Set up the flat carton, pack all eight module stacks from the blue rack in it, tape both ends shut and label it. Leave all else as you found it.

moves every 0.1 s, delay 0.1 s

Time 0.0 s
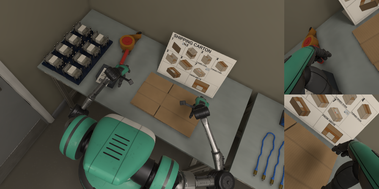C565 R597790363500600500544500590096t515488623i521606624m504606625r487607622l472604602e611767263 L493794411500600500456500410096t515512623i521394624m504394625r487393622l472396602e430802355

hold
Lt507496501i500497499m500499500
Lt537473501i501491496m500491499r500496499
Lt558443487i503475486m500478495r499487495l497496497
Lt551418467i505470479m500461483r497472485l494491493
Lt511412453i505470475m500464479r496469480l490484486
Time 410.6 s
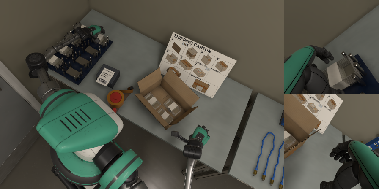C565 R585767316509599511563486577062t515508625i521586625m504586626r487586622l473588609e545739211 L447810501510598518451521415075t515498625i524408625m506408626r490460566l479461559e379753406

L499508500
hold
hold
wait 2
Lt500498500i500503500m500502500
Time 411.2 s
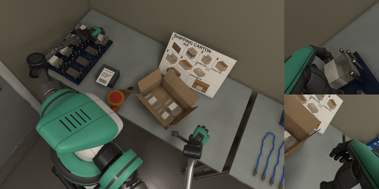C565 R585767316509599511563486577062t515508625i521586625m504586626r487586622l473588609e545739211 L447813501510598518452521415075t515498625i524408625m506408626r490460566l479461559e379754406

Lt500496500i500505500m500505500
Lt500496500
Lt500496500i500505500m500505500
Lt500496500i500505500m500505500
Lt500496500i500505500m500505500
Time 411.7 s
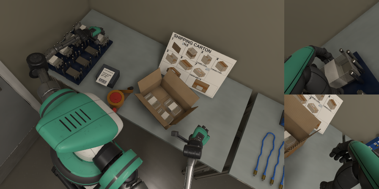C565 R585767316509599511563486577062t515508625i521586625m504586626r487586622l473588609e545739211 L447813501510598518452521415065t515494625i524414625m506414626r490460566l479461559e379754406

Lt500496500i500505500m500505500
Lt500496500i500505500m500505500
Lt500496500i500505500m500506500
Lt500496500i499500500m500501500
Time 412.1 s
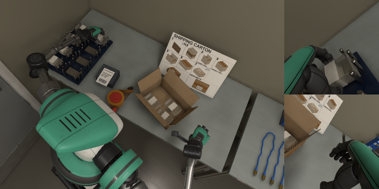C565 R585767316509599511563486577062t515508625i521586625m504586626r487586622l473588609e545739211 L447813501510598518452521415056t515490625i524419625m506419626r490460566l479461559e379754406

Lt500498500i499501500m500502499
Lt500491499i499505499m500505498r500500499l500500499
Lt501485498i500509499m500509498r500500497l501500497
Lt501483498i500510499m500510498
Lt501482498i499510499m500511498r500500497
L500498500i499510499r500500497l500500498
L500493500l500500498
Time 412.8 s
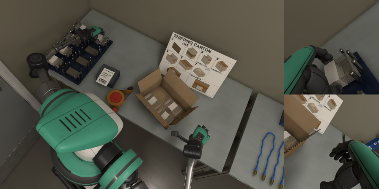C565 R585767316509599511563486577062t515508625i521586625m504586626r487586622l473588609e545739211 L447813501510598518452521415051t515487624i524421625m506421625r490460563l479461556e379754406

L500486500r500500497l500500498
L499478500r500500497l500499498
L500473500
L501471499500501500500r500499498l500499498
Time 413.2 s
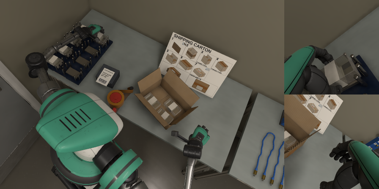C565 R585767316509599511563486577062t515508625i521586625m504586626r487586622l473588609e545739211 L447807501510598518452521415051t515488624i524422625m506422625r491460559l479460553e379753406

L505471495500502500500
L516471486500503500500
L528472476500504500500r499499499l500499499
L535475469500504500500
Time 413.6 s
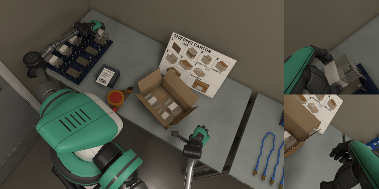C565 R584767317509599511563486577062t515508625i521586625m504586626r487586622l473588609e545739211 L451795497511598518449521417051t515488624i524422625m506422625r491459557l479459552e377750405

L535478467500504500500
L534480466499504500500r500499499
L534481466499503500500
L535483465499503500500
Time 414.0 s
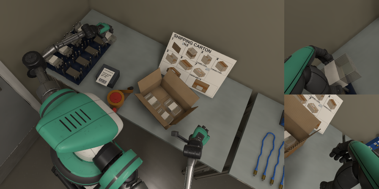C565 R585767316509599511563486577062t515508625i521586625m504586626r487586622l473588609e545739211 L465786484512598517444521420051t515488624i524422625m506422625r490458556l478458551e377749405

L537484465500503500500
L538485464500503500500
L538485463500504500500e516504510
L536486463500504500500
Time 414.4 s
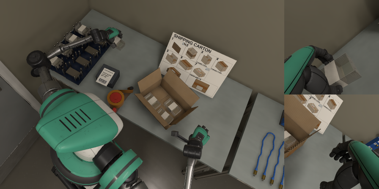C565 R585767316509599511563486577062t515508625i521586625m504586626r487586622l473588609e545739211 L481779469513598517441521422051t515488624i524422625m506422625r490458556l478458551e382751408

L536488463499504500500
L537488463499504500500
L537490462500504500500
L537490463500504500500
